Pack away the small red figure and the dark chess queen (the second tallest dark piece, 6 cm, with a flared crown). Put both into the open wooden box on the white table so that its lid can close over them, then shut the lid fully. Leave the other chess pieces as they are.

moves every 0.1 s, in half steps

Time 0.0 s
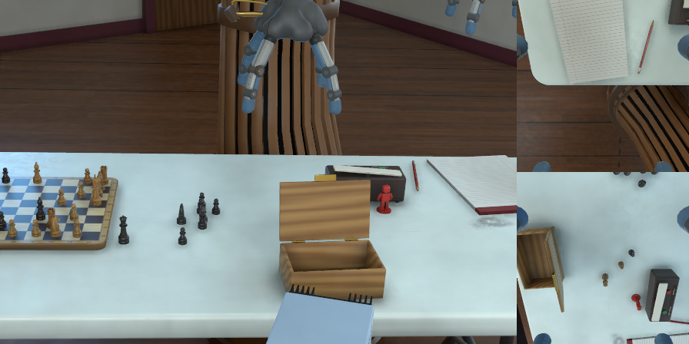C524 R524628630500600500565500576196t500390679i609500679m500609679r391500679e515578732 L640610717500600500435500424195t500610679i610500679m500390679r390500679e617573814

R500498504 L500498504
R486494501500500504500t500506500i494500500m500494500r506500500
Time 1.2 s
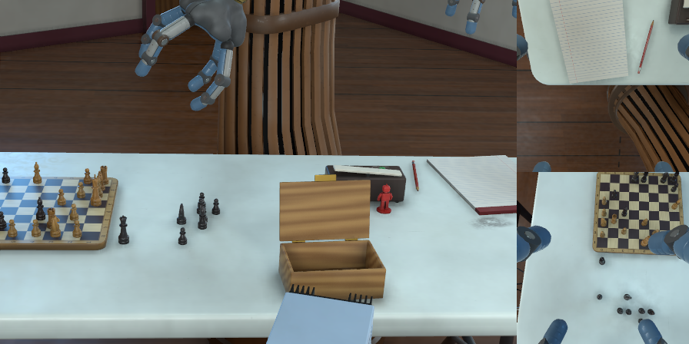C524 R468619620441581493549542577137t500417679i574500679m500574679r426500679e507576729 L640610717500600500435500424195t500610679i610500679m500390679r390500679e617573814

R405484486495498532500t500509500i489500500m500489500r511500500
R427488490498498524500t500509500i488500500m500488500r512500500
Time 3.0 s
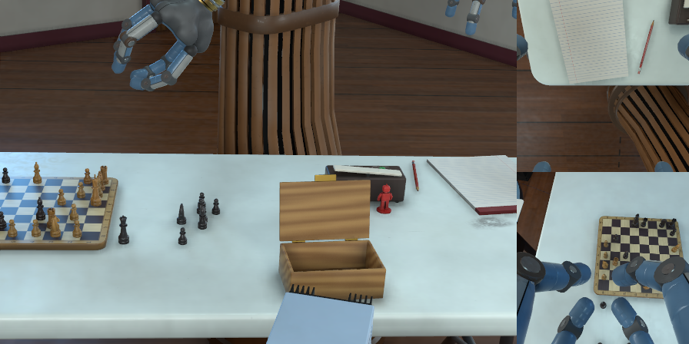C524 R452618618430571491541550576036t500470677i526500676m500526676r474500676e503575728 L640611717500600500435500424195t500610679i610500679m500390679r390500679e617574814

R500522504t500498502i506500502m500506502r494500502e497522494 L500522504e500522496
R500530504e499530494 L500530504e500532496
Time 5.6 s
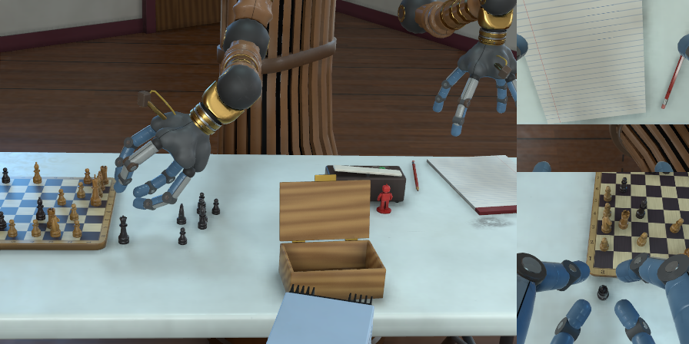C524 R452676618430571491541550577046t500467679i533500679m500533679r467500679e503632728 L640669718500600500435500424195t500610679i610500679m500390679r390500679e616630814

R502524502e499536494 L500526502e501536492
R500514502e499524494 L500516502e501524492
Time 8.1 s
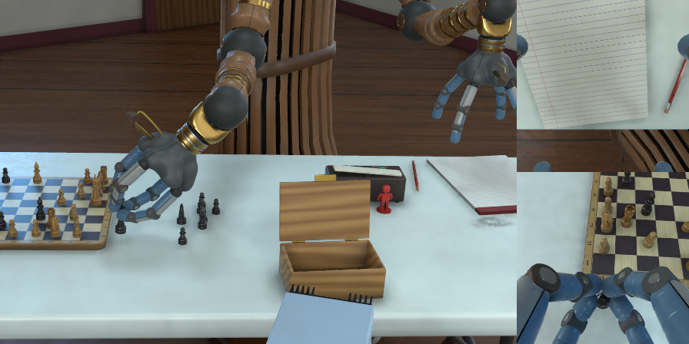C524 R446684617430571491541550577013t500485675i512500673m504518676r482497676e502637728 L640673717500600500435500424195t500610679i610500679m500390679r390500679e617636813

R500444502
R500452504
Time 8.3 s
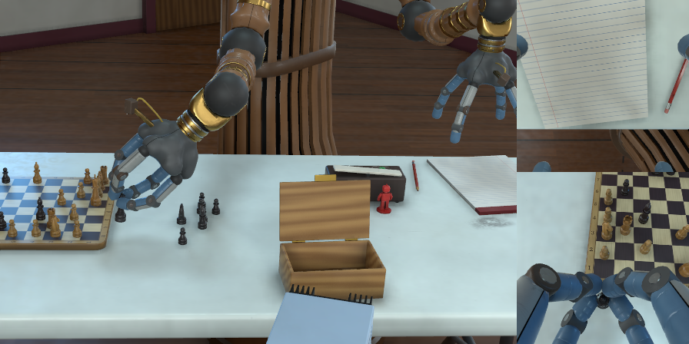C524 R446677617430571491541550576013t500485675i512500673m504518676r482497676e501637728 L640673717500600500435500424195t500610679i610500679m500390679r390500679e617636813

R498472504
R498490502
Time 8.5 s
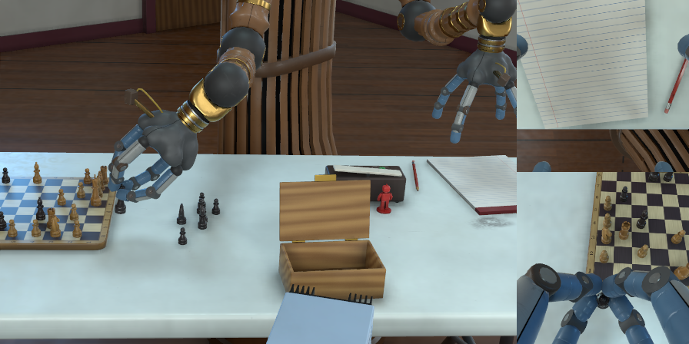C524 R446674617430571491541550576013t500485675i512500673m504517676r482497676e501637728 L640673717500600500435500424195t500610679i610500679m500390679r390500679e617636813

hold
hold
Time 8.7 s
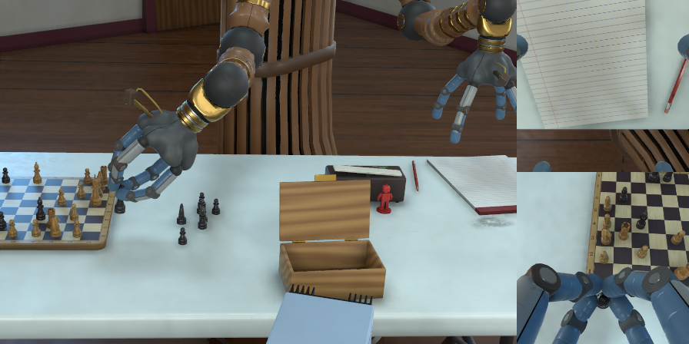C524 R446674617430571491541550577013t500485675i512500673m504517676r482497676e501636727 L640673717500600500435500424195t500610679i610500679m500390679r390500679e617636813

hold
hold
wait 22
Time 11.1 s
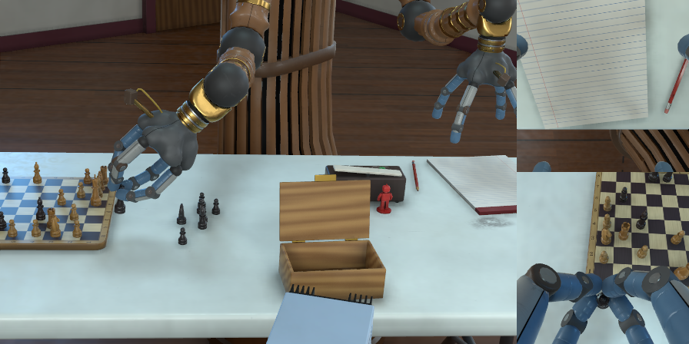C524 R446674617430571491541550577013t500485675i512500673m504517676r482497676e501636727 L640673717500600500435500424195t500610679i610500679m500390679r390500679e617636813

R516478495
R535460485500500498500
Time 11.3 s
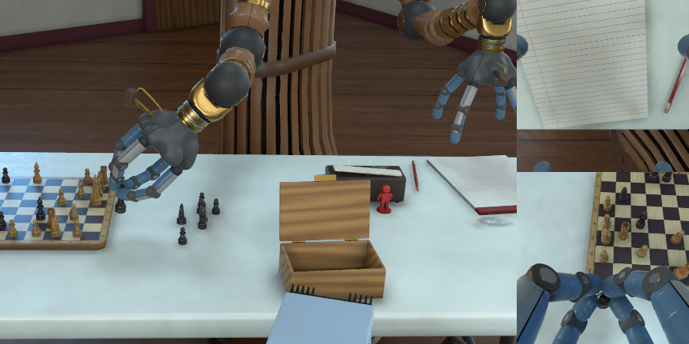C524 R447673617430571491541550576013t500485675i512500673m504517676r482497676e501636727 L640673717500600500435500424195t500610679i610500679m500390679r390500679e617636813

R565452471501500490500
R590452461504500482500
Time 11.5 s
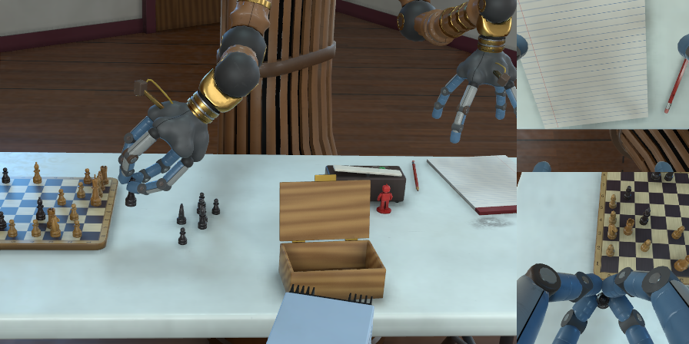C524 R454668613432573491542548577013t500485675i512500673m504517676r482497676e501634723 L640673717500600500435500424195t500610679i610500679m500390679r390500679e617636813

R604452455504500476500
R608458453504500472500
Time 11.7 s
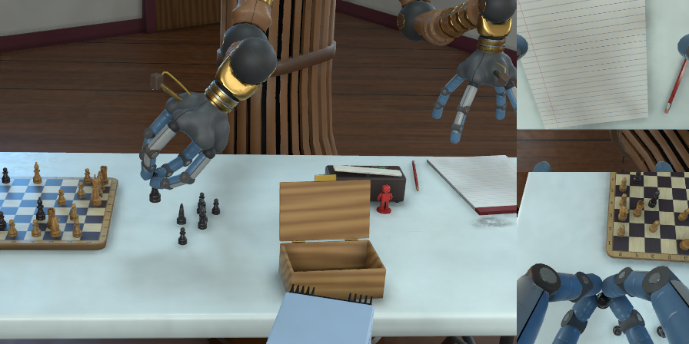C524 R466663608439578492546544577013t500485675i512500673m504517676r482496676e503631716 L640673717500600500435500424195t500610679i610500679m500390679r390500679e617636813

R608462453505500470500
R612466453505500468500
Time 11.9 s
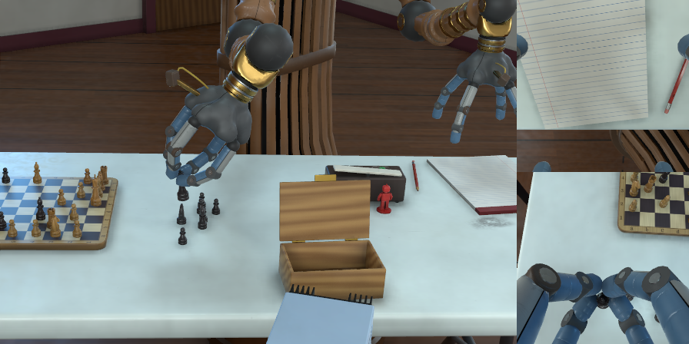C524 R478659603447585493550537578013t500485675i512500673m504517676r482497676e505626708 L640673717500600500435500424195t500610679i610500679m500390679r390500679e617636813

R614470455505498466500
R614476457503498466500
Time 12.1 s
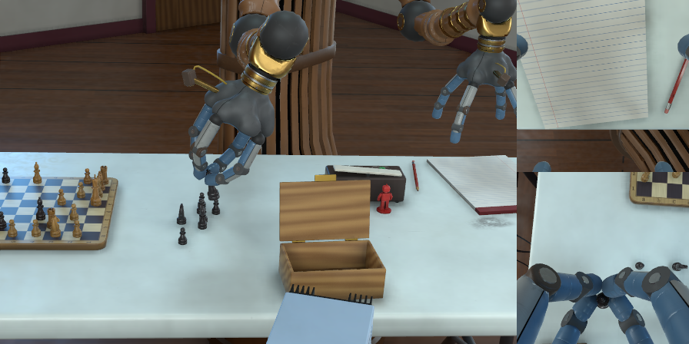C524 R491657598458590495554530579013t500485675i512500673m504517676r482496676e508621701 L640673717500600500435500424195t500610679i610500679m500390679r390500679e617636813

R616484462503500466500
R619494466505500466500
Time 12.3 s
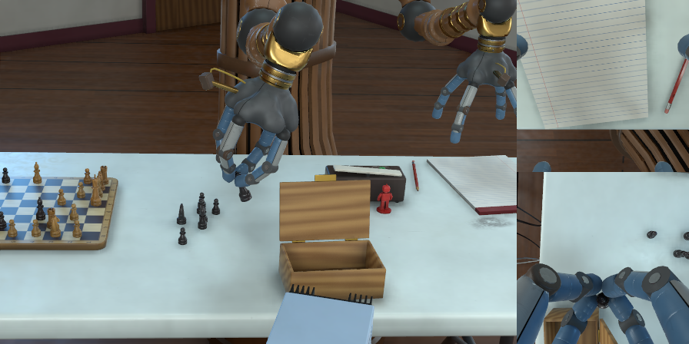C524 R504655593469595496557522579013t500485675i512500673m504517676r483496676e512617696 L640673717500600500435500424195t500610679i610500679m500390679r390500679e616636813

R619506472505498466500
R618520478503498468500
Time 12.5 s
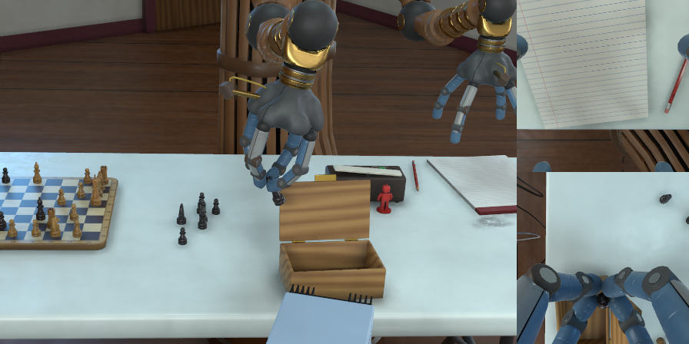C524 R518656589480598498558513580013t500485675i512500673m504517676r483496676e517613691 L640673717500600500435500424195t500610679i610500679m500390679r390500679e616636814

R618532486502498472500
R615540488502500476500
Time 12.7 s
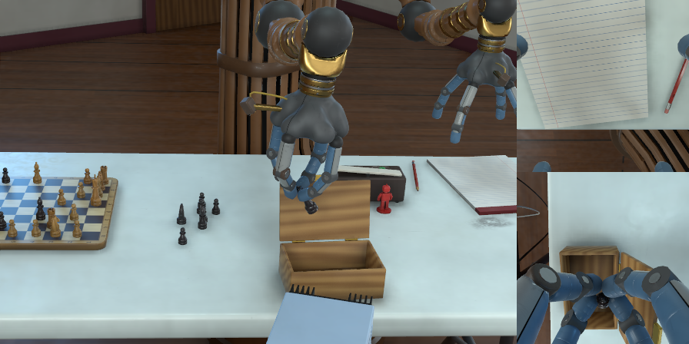C524 R531660587490600500559506581013t500485675i512500673m504517676r483496676e522611689 L640673717500600500435500424195t500610679i610500679m500390679r390500679e616636814

R603546491500500482500
R585548493499500488500
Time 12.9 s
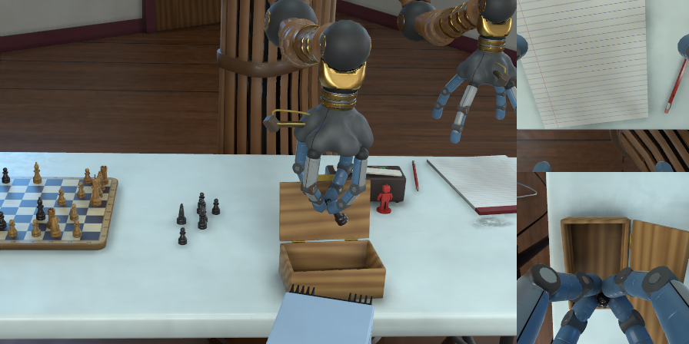C524 R543665586497600500559502581013t500485675i512500673m504517676r483496676e527609688 L640673717500600500435500424195t500610679i610500679m500390679r390500679e616636814

R554544497
R526534500
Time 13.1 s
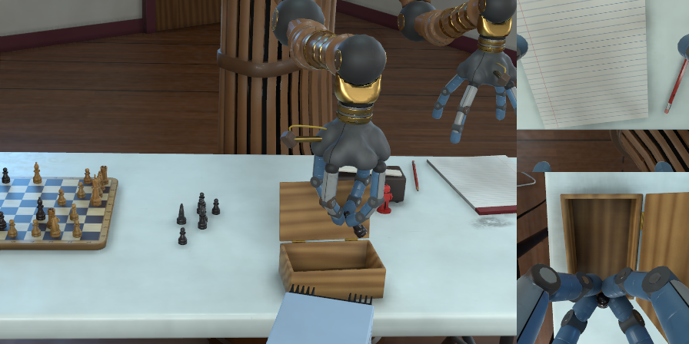C524 R550670585499600501559500581013t500485675i512500673m504517676r483496676e530608687 L640673717500600500435500424195t500610679i610500679m500390679r390500679e616636814

R508520503
hold
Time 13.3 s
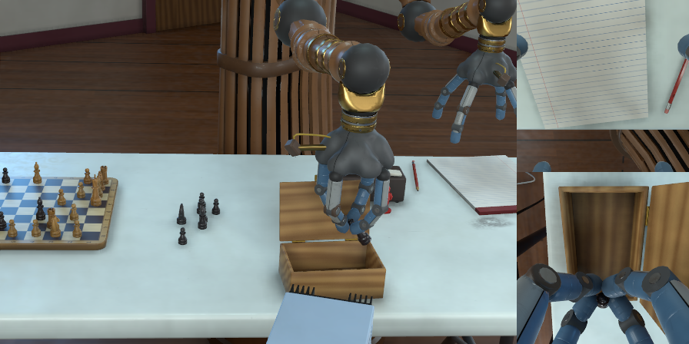C524 R552673585499600501559500581013t500485675i512500673m504517676r483496676e530608687 L640673717500600500435500424195t500610679i610500679m500390679r390500679e616636814

R500498504
hold
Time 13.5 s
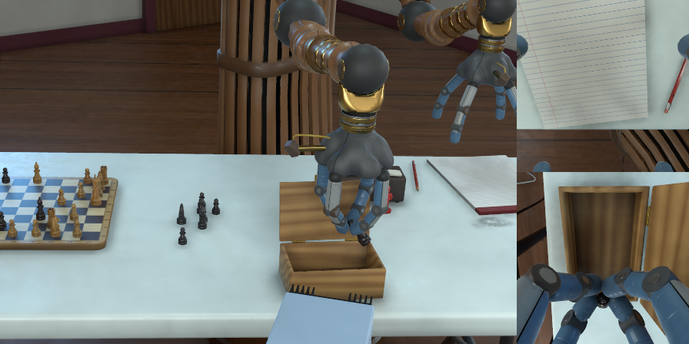C524 R551673585499600500559500581013t500485675i512500673m504517676r483496676e530609687 L640672717500600500435500424195t500610679i610500679m500390679r390500679e616636814

hold
hold
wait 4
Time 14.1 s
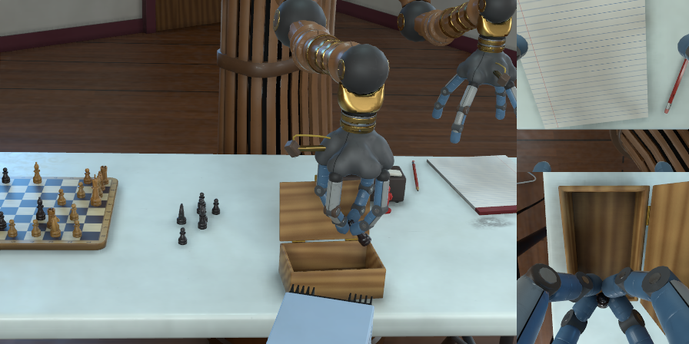C524 R552673585499600500559500581013t500485675i512500673m504517676r483496676e530609687 L640673717500600500435500424195t500610679i610500679m500390679r390500679e616636814

hold
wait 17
R500518504
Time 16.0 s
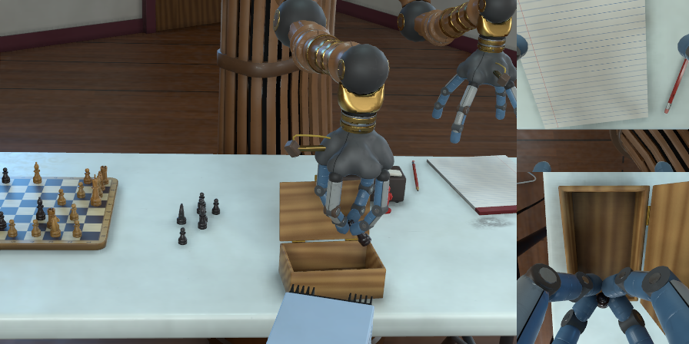C524 R552673585499600500559500581013t500485675i512500673m504517676r483496676e530609687 L640673717500600500435500424195t500610679i610500679m500390679r390500679e616636814

R499540506
R499560506500498498500
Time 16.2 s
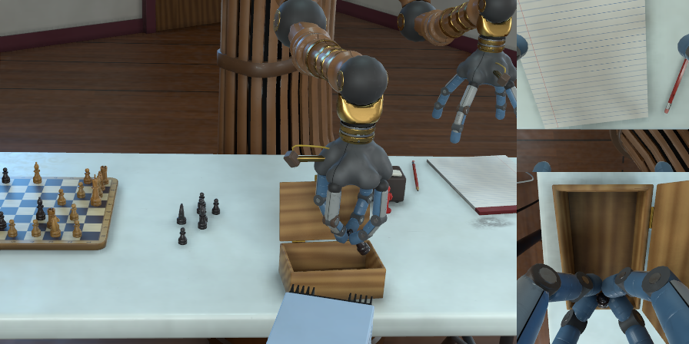C524 R552680585500600500559500581013t500485675i512500673m504517676r483496676e531609688 L640673717500600500435500424195t500610679i610500679m500390679r390500679e616636814

R500566504498498498500
R500558504
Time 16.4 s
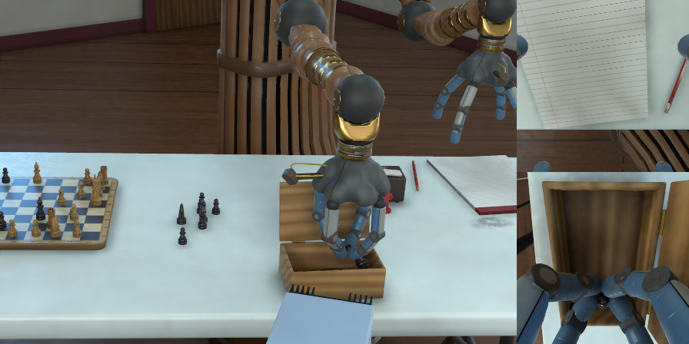C524 R552688585500600501559499581013t500485675i512500673m504517676r483496676e531609688 L640673717500600500435500424195t500610679i610500679m500390679r390500679e616636814

R500542504
R498526504
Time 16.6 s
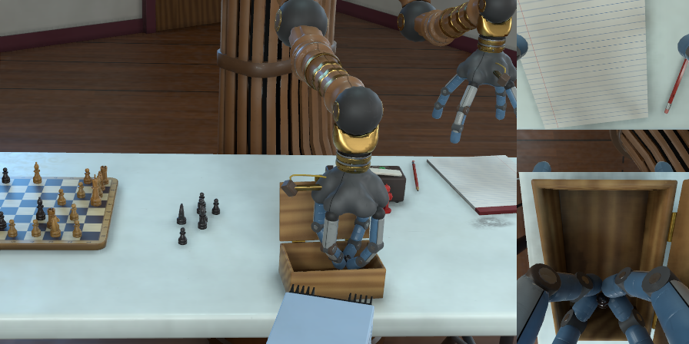C524 R551692585500600500559500581013t500485675i512500673m504517676r483496676e531609688 L640673717500600500435500424195t500610679i610500679m500390679r390500679e616636814

R496516504
R492510503
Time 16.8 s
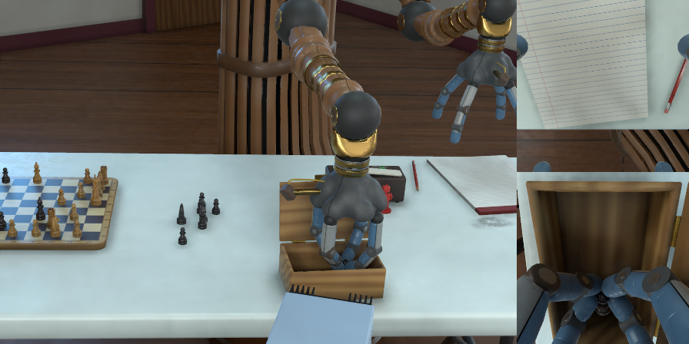C524 R551694585500600500559500581012t500485675i512500673m504517676r483496676e531609688 L640672717500600500435500424195t500610679i610500679m500390679r390500679e616636814

R492510501
R492508501
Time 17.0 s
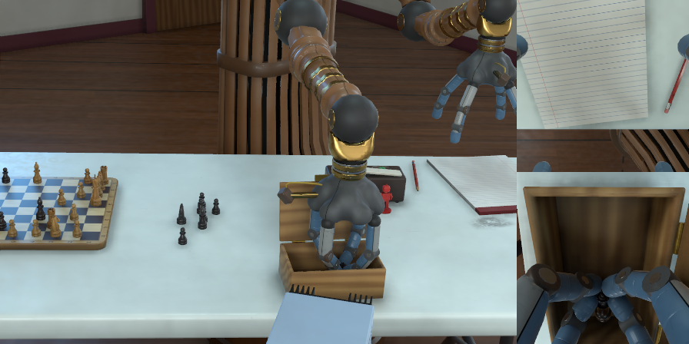C524 R550695585500600500559500581012t500485675i512500673m504517676r483496676e531609687 L640673717500600500435500424195t500610679i610500679m500390679r390500679e616636814

R494502503
R498500504t500498501i503500502m496498499r503504499
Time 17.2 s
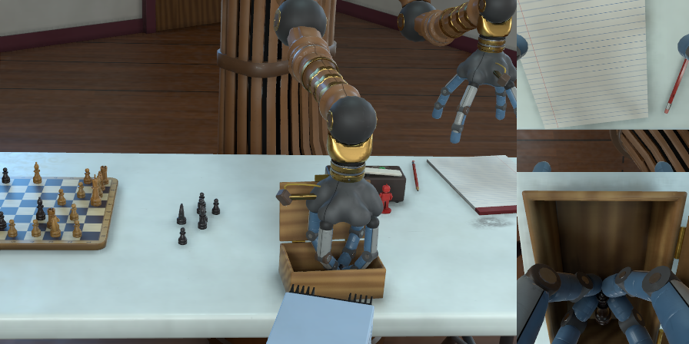C524 R549696585500600500559500581012t500485675i512500673m504517676r483496676e531609687 L640673717500600500435500424195t500610679i610500679m500390679r390500679e616636814

R500500504t500493503i508500504m496503502r497504502
Rt500490503i512500505m496507503r493504503
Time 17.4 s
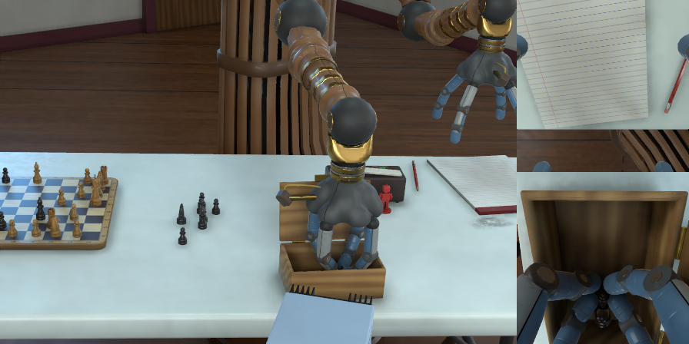C524 R549696585500600500559500581019t500481677i517500676m502520677r480498677e531609687 L640673717500600500435500424195t500610679i610500679m500390679r390500679e616636814

Rm497507502r493503502
Rt500496501m498505501r495502501
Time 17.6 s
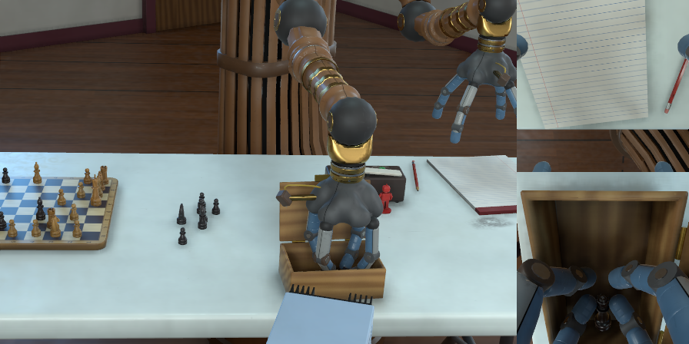C524 R549696585500600500559500581029t500476678i523500678m500524679r476500679e531609687 L640673717500600500435500424195t500610679i610500679m500390679r390500679e616636814

hold
Rm500501500r499500500
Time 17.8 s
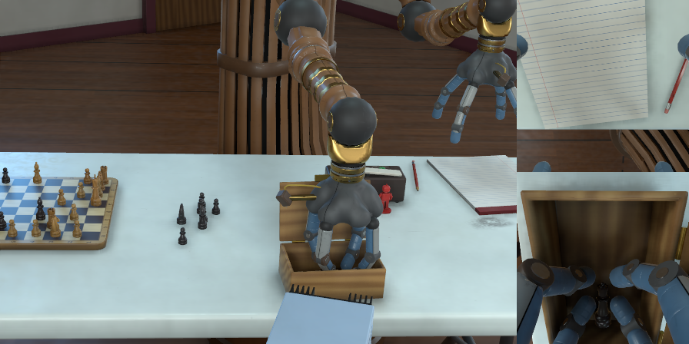C524 R549696585500600500559500581031t500475679i524500678m500526679r475500679e531609687 L640673717500600500435500424195t500610679i610500679m500390679r390500679e616636814

Rm500499500
Rm500499500r501500500
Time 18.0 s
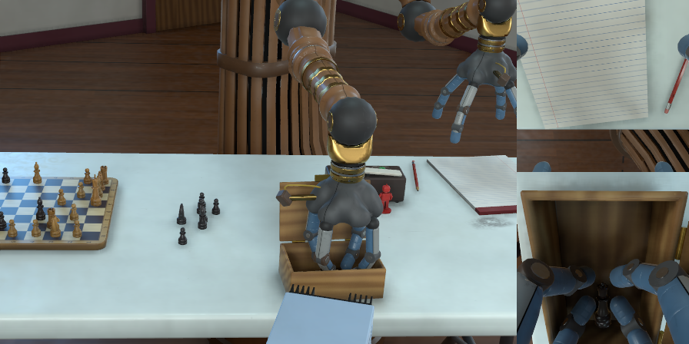C524 R549696585500600500559500581031t500475679i524500679m500525679r475500679e531609687 L640673717500600500435500424195t500610679i610500679m500390679r390500679e616636814

R500496504
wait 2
R498468504
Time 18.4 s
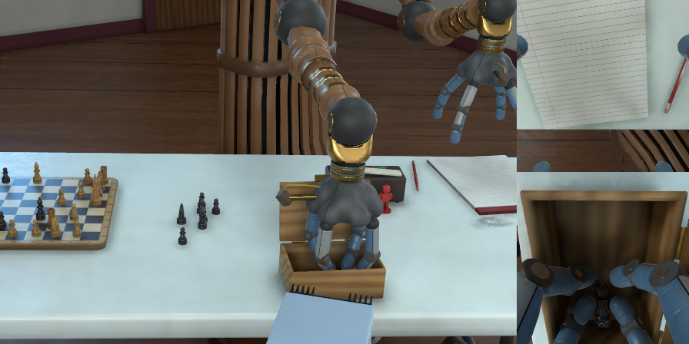C524 R549696585500600500559500581030t500475679i524500679m500525679r475500679e531609687 L640673717500600500435500424195t500610679i610500679m500390679r390500679e616636814

R499438506500502502500
R507408509
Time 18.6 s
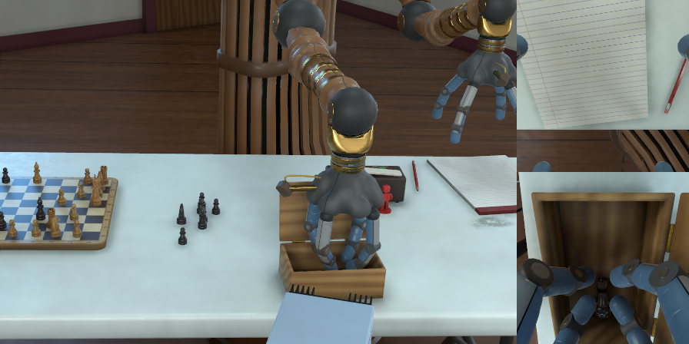C524 R549690585500600499559501581030t500475679i524500679m500525679r475500679e530610689 L640673717500600500435500424195t500610679i610500679m500390679r390500679e616636814

R517388513502500498500t500497500i504500500m500503500r497500500
R530380523507494491500t500492500i509500500m500509500r491500500
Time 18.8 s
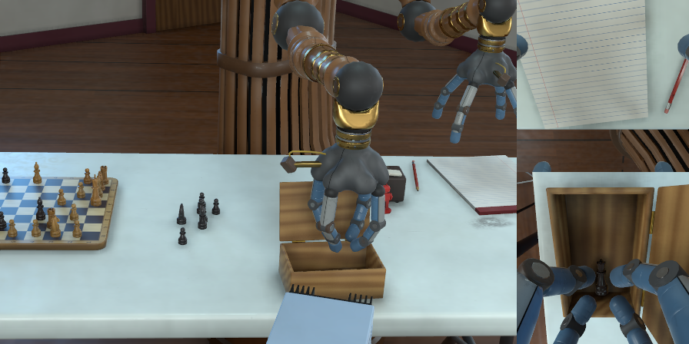C524 R551678586500600499559500581031t500474679i525500679m500525679r475500679e530611690 L640673717500600500435500424195t500610679i610500679m500390679r390500679e616636814

R541384536511488483500t500489500i512500500m500512500r488500500
R544392552514484475500
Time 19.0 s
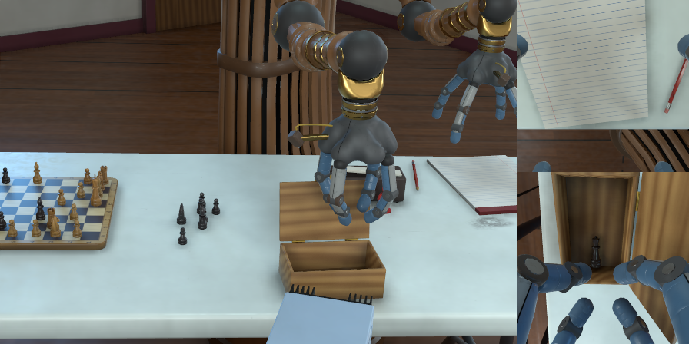C524 R556665590506600502556494583045t500468679i531500678m500532679r469500679e530611690 L640673717500600500435500424195t500610679i610500679m500390679r390500679e616636814

R539406565517482469500m500505500e492498497
R525438562514484473500e460500499
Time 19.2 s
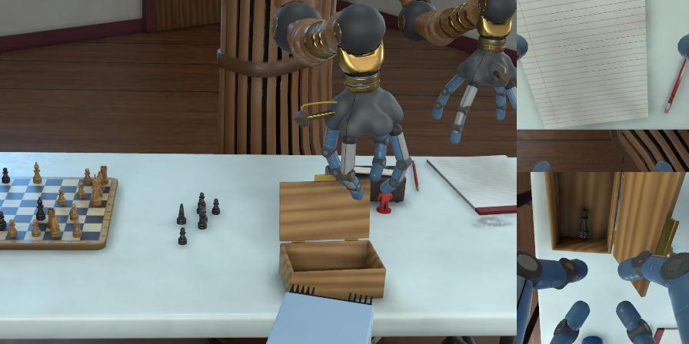C524 R561655597517598508549485586053t500464679i536500679m500536679r464500679e529613691 L640673717500600500435500424195t500610679i610500679m500390679r390500679e616636813

R514468553512486481500e430498496
R508484551511488483500e426496498
